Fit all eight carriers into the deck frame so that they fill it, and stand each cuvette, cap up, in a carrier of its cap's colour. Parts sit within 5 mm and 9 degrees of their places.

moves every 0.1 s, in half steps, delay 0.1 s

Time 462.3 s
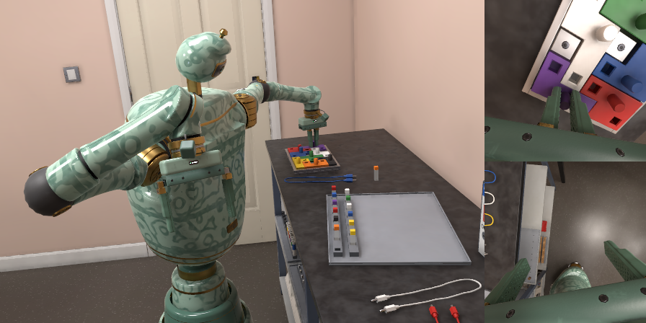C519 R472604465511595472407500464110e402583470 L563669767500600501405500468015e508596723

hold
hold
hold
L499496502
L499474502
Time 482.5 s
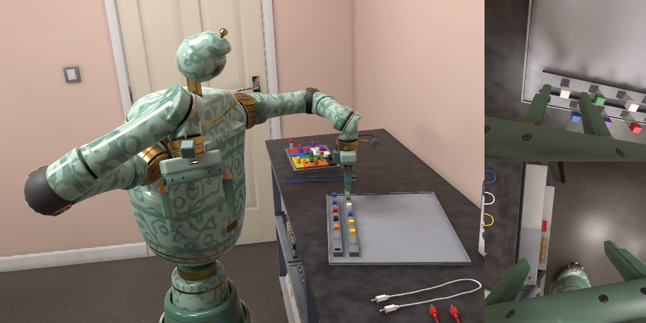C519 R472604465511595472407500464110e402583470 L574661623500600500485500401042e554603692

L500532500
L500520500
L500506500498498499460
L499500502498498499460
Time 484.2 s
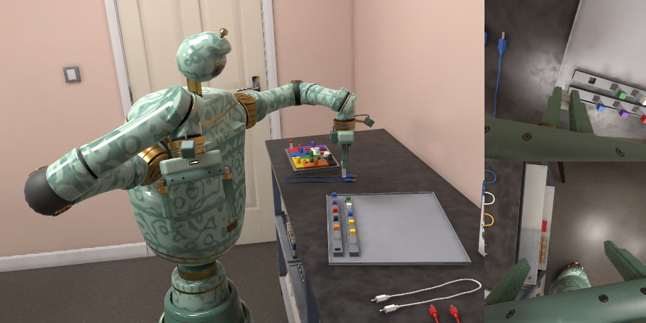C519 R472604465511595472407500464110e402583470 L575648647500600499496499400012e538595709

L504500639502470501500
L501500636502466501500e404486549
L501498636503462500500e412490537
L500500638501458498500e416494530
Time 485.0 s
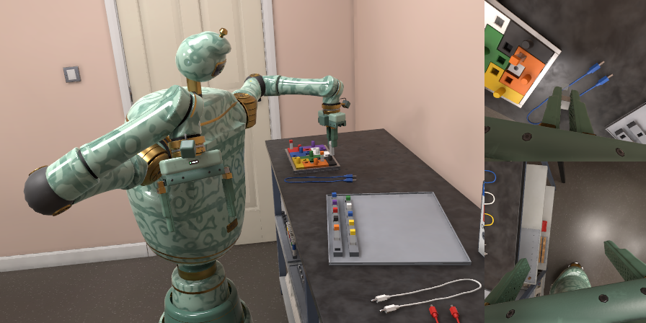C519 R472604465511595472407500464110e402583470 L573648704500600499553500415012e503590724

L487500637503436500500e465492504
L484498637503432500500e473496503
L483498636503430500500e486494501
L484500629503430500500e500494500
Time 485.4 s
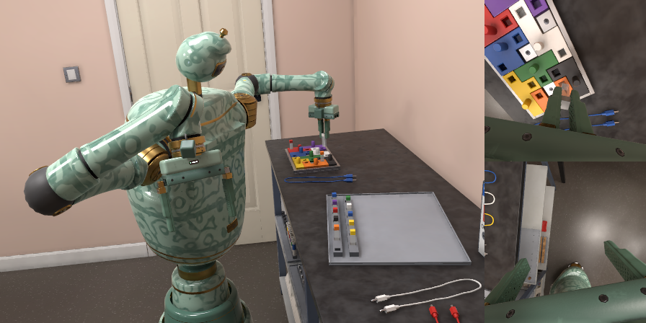C519 R472604465511595472407500464110e402583470 L569648733500600499586500450012e497589724

L484500619503430500500e508496499
L486500604503436500500e514498499
L486504586503446500500
L492510562502460501500
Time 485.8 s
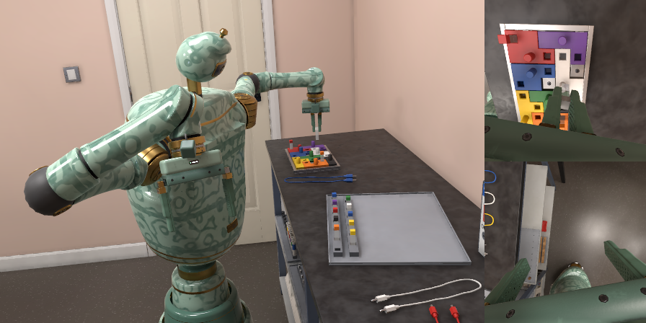C519 R472604465511595472407500464110e402583470 L565648755500600500600500493012e500588724

L497518540502474501500
L501520520503486500500
L499514507
hold
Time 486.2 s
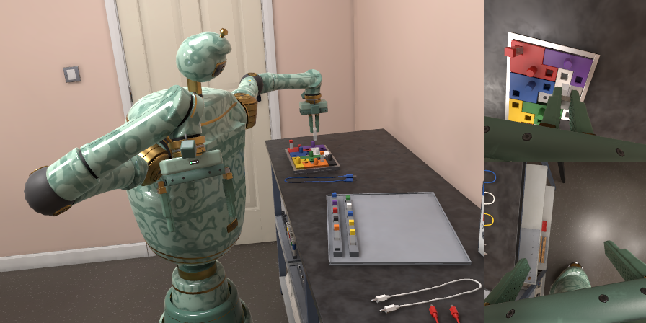C519 R472604465511595472407500464110e402583470 L564652760499600501600501506012e502589724

hold
hold
L500506503
L499514504
L499528504
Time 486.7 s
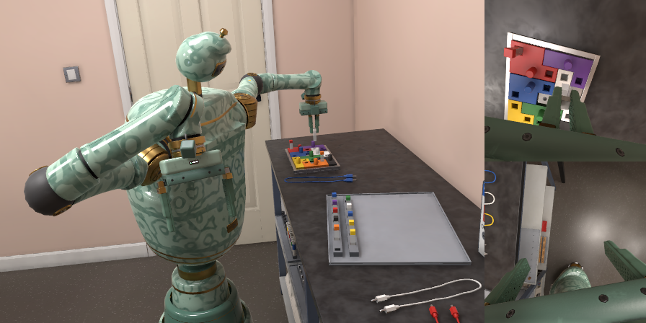C519 R472604465511595472407500464110e402583470 L564653761499600501600501506012e502590724

L499540502
L500546500
L500544500
L500534500
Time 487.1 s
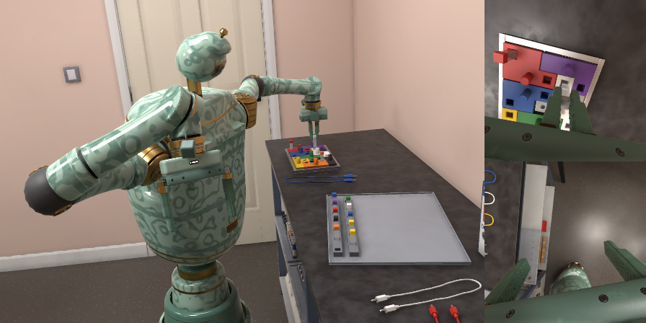C519 R472604465511595472407500464110e402583470 L564661761499600501600501506012e504592724

L500520500
hold
hold
L498500499
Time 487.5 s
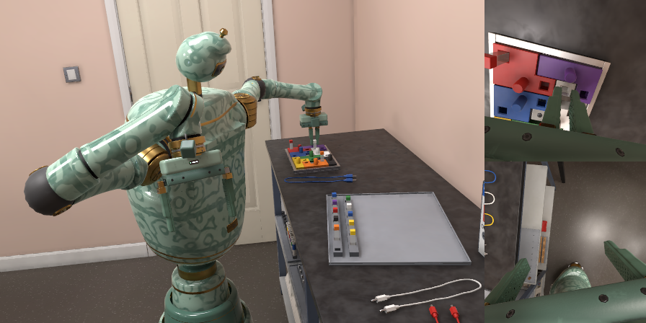C519 R472604465511595472407500464110e402583470 L564665761499600501600501506012e504593724

hold
hold
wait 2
L500500500500500500516
Le502508501
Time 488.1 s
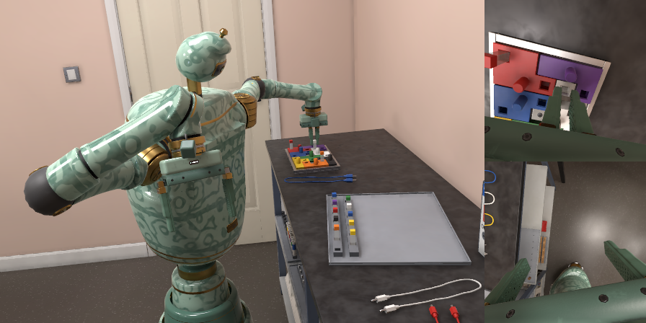C519 R472604465511595472407500464110e402583470 L564665761500600501600500506017e504593724

hold
hold
L499484502
L499458502
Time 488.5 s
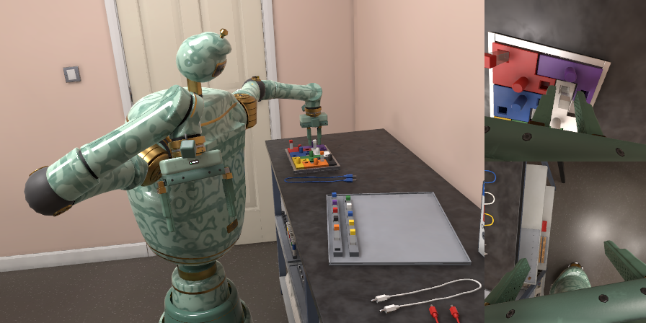C519 R472604465511595472407500464110e402583470 L564664761500600501600500506028e504594724

L501444477
L508452436499506502500
L514468398497512500514e472478502
L515486376497516500500e473484500
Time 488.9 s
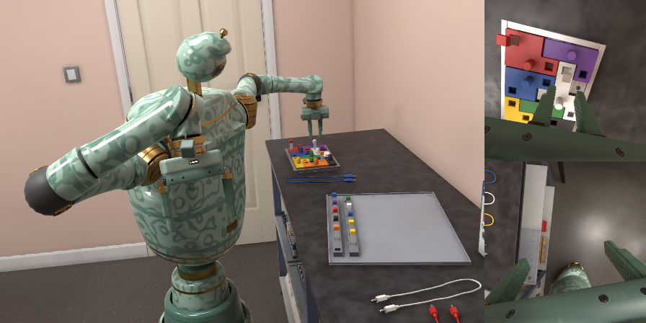C519 R472604465511595472407500464110e402583470 L566655750500600501600500502042e499588724

L514494364498520499500e484484500
L513500363499524502500e501490498
L511500359499528502500e511496499
L508500359497532500500e524498497
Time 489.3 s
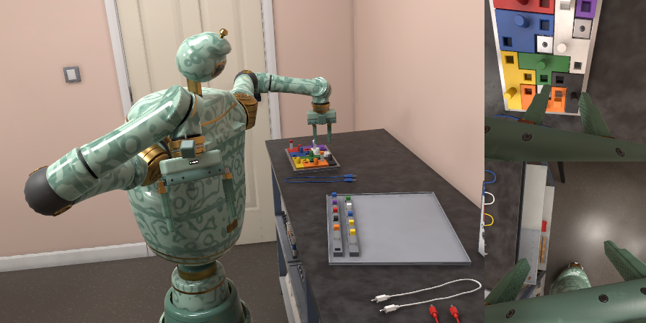C519 R472604465511595472407500464110e402583470 L569654722500600501599500485042e498586724

L506498362497536500500e530500496
L503500362497540500500e542506494
L500500360497544500500e549508492
L495500363499546502500e560512489
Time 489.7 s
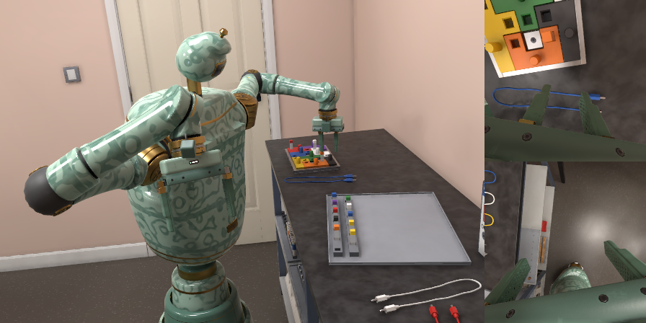C519 R472604465511595472407500464110e402583470 L571654694500600501591500459042e506587723

L493500362499550502500e568518485
L492498363497556500500
L486500363497560500500
L483498364497564500500
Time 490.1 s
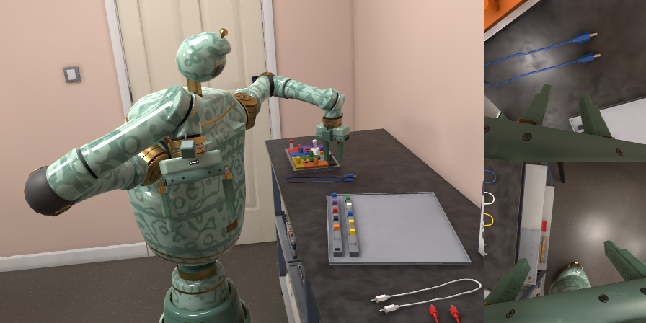C519 R472604465511595472407500464110e402583470 L570654665500600501568500427042e522591718

L481498367499566502500
L478498367499570502500
L478500375498568499500
L478502385498564499500
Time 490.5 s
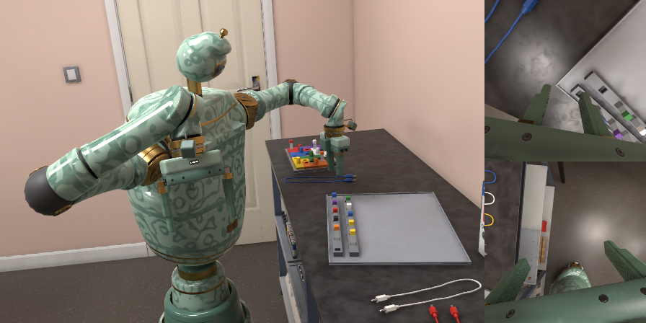C519 R472604465511595472407500464110e402583470 L566654637500600501526500403042e543598706

L480504404497556500500e569524427
L485510423499546502500e552516437
L490514444497536500500
L493520465498524499500
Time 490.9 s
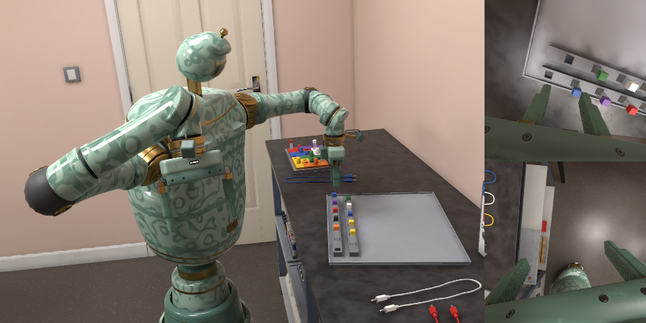C519 R472604465511595472407500464110e402583470 L563656620500600500491500400042e555603692

L496516483498512499500
L497508495
hold
hold
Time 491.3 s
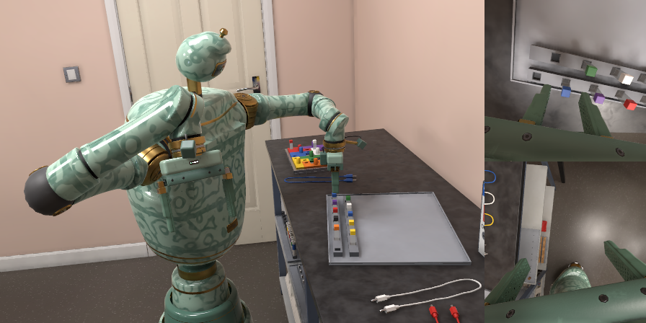C519 R472604465511595472407500464110e402583470 L563658618500600500486500401042e556604690

L498508499
L497520497
L497532500
L499538502
L500528500
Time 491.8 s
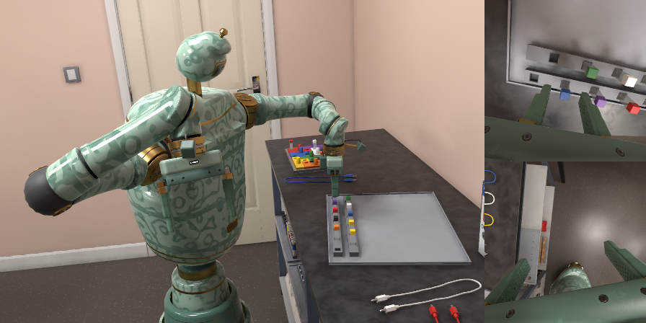C519 R472604465511595472407500464110e402583470 L562663618500600500486500401042e556607690

L500512500500500500460
L500502500500500500460
L499500502500500500475
hold
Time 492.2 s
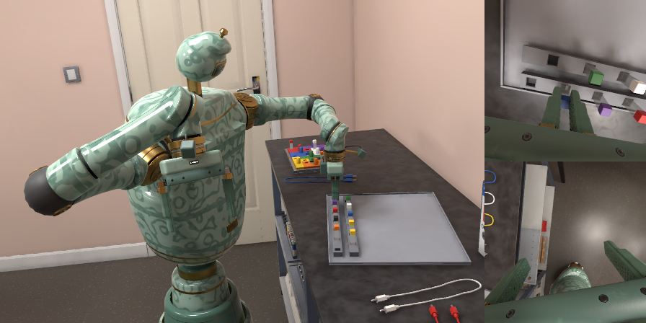C519 R472604465511595472407500464110e402583470 L562666618500600500486500401012e556608689

L499496502
L500480500
L500458503
L502432510
L505418525
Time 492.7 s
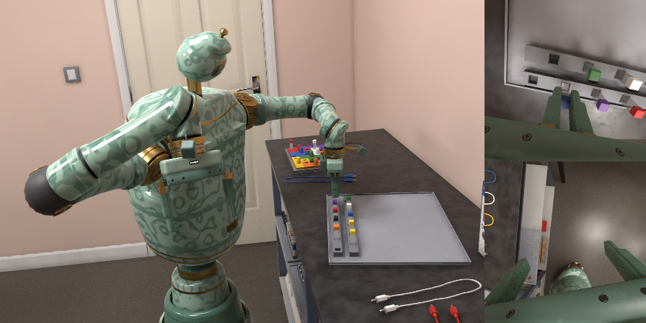C519 R472604465511595472407500464110e402583470 L562660618500600500486500401012e556604691

L512432563502498501500
L520456602
L522480625500498500500
L521494632500498500500
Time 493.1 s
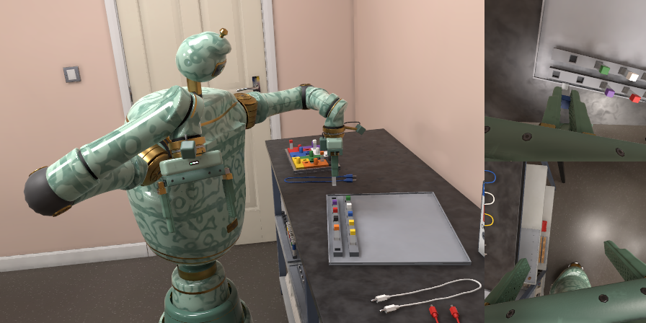C519 R472604465511595472407500464110e402583470 L565648633500600499487499401012e543597705

L519500630
L518500632503496500500
L514500634e399476550
L509500633501496498500e408488536
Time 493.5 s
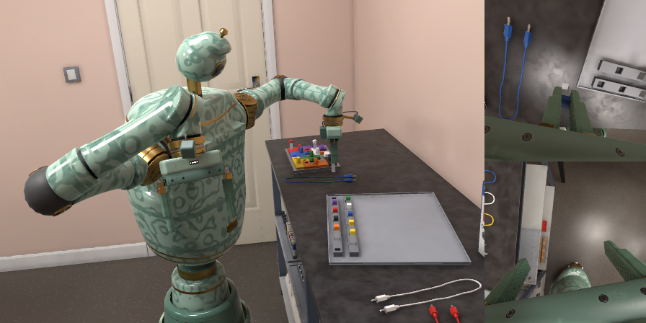C519 R472604465511595472407500464110e402583470 L569648661500600500489500401012e521590719

L507500633500494500500
L502500632501494498500
L495500634503494500500e426496515
L491498632503494500500e436502510
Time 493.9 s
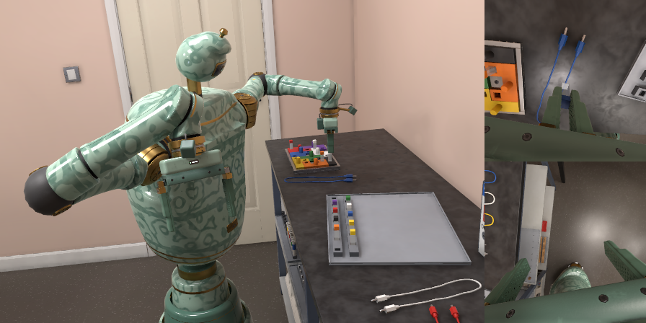C519 R472604465511595472407500464110e402583470 L569648692500600500493500400012e504589724

L485500633503494500500e441504507
L482500630501494498500e448508505
L479500630501492498500e458512503
L477500631503492500500e465512501
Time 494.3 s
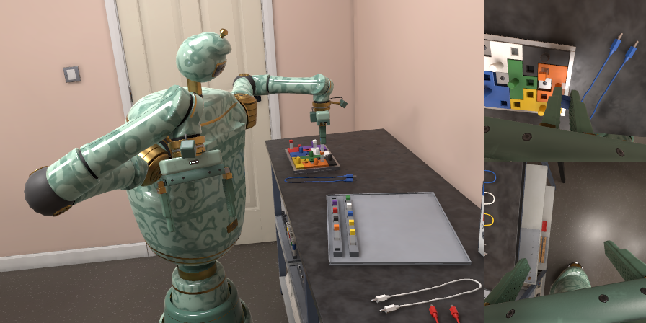C519 R472604465511595472407500464110e402583470 L565648716500600499496499400012e492590725

L475500627503492500500e476512500
L473500617503492500500e486512501
L475502602503494500500e492512501
L480504584503494500500e500512500
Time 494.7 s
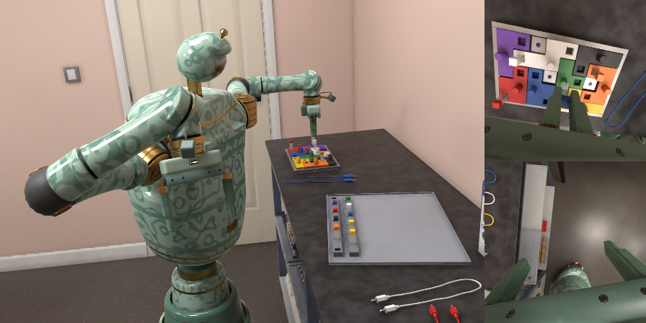C519 R472604465511595472407500464110e402583470 L559648742500600500502500400012e489593725

L487512558
L495516533
L498514514
L499508504
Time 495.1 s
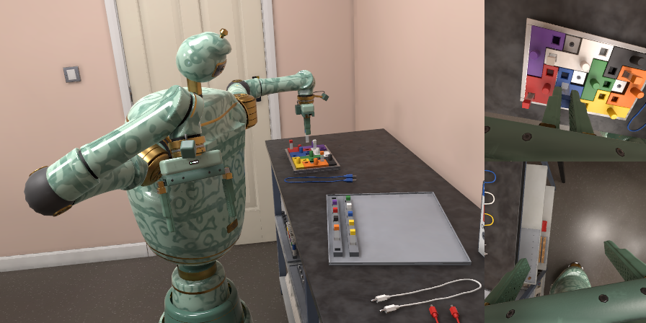C519 R472604465511595472407500464110e402583470 L556651752500600500504500400012e489595725

hold
hold
hold
L507502495500498500500
L509506492
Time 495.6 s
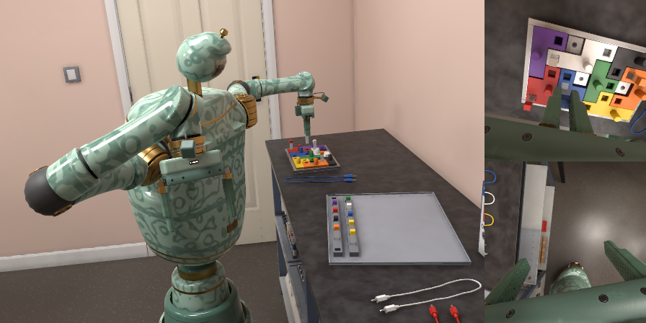C519 R472604465511595472407500464110e402583470 L556652753500600501504501400012e490595725

L507518492
L503530497
L500534500
L499534502e498520499
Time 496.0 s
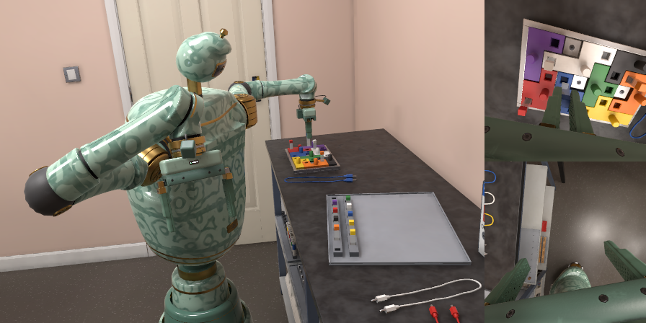C519 R472604465511595472407500464110e402583470 L557656751499600501505501400012e490597725

L500534500e503522500
L500532500
L500526500
L500518500
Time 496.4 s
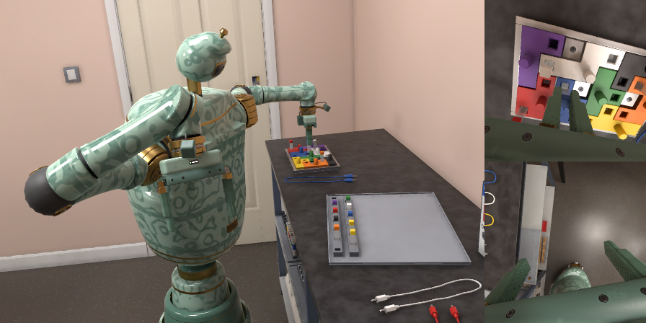C519 R472604465511595472407500464110e402583470 L557663751499600501505501400012e491601725

L500508500
hold
hold
hold
L499500502500500500516
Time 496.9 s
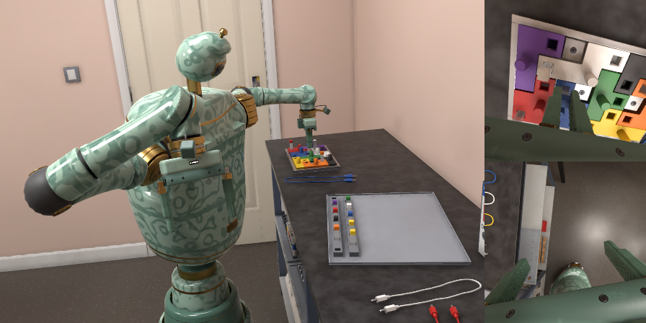C519 R472604465511595472407500464110e402583470 L557665751500600501505501400012e491601725

hold
hold
L500500500
L500484500
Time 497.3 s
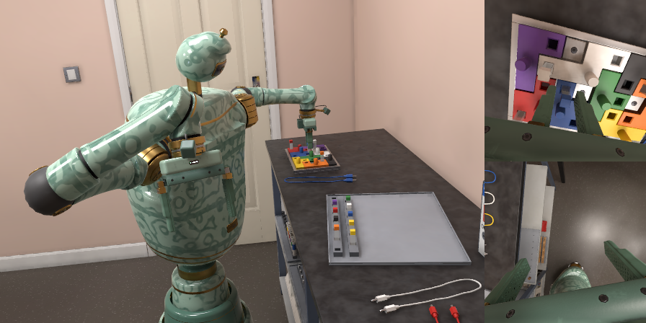C519 R472604465511595472407500464110e402583470 L557665752500600501505501400028e491601725

L500458500
L507446477
L524454439e507478501
L540470405500500500514e516482500
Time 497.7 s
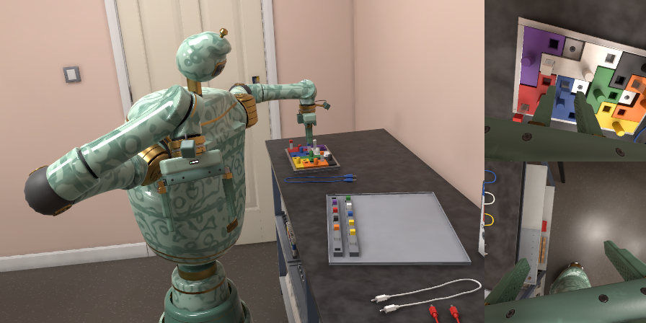C519 R472604465511595472407500464110e402583470 L558657748500600501505501400028e491596725

L547486385499502502500e530484499
L547496376e541486499
L545500372499502502500e548490497
L542500369499504502500e552490495
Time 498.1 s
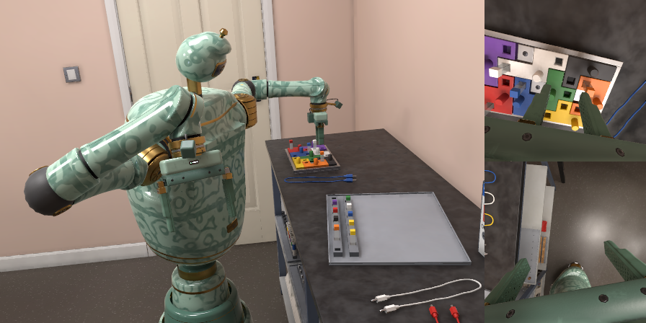C519 R472604465511595472407500464110e402583470 L569654725500600501504501400042e498593725

L537502368497504500500e558494492
L534500366497504500500e563498488
L527500365497504500500e570500484
L520500367500504500500e574504479
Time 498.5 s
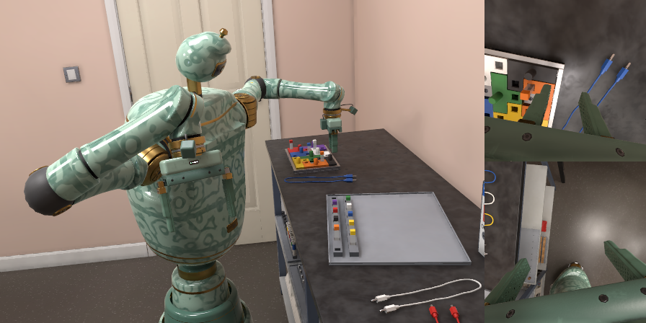C519 R472604465511595472407500464110e402583470 L577654698500600501501501400042e512593722

L513500366500506500500
L506498365497506500500
L500498362497506500500
L493498364499506502500
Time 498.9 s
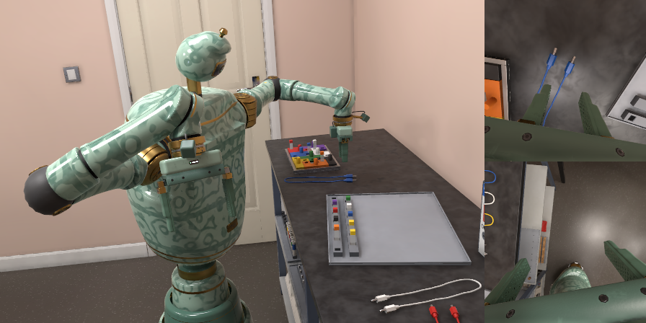C519 R472604465511595472407500464110e402583470 L580654669500600501498501400042e529594715

L489500366500508500500
L483500366498508499500
L479498365497508500500
L475498373497508500500
